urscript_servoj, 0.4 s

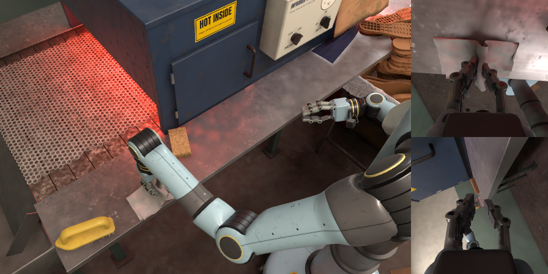R joints -14 9 104 84 -50 24, 415 -114 47, 60 77 -23, -37 0 -93, 20. L joints 28 28 76 25 -103 -5, 499 453 34, -1 1 -100, 4 -100 -1, 3. Torso joints 439. Camera 38 615 934, 47 -36 -81, -61 -79 0
servoj([-0.2496, 0.1631, 1.8080, 1.4669, -0.8766, 0.4183]) # right
rq_move(207) # right
servoj([0.4854, 0.4835, 1.3240, 0.4329, -1.7985, -0.0835]) # left
rq_move(247) # left
set_torso([0.439])

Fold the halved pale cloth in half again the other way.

servoj([0.5106, 0.5222, 1.4195, 0.4806, -1.8950, -0.0240]) # left
rq_move(241) # left
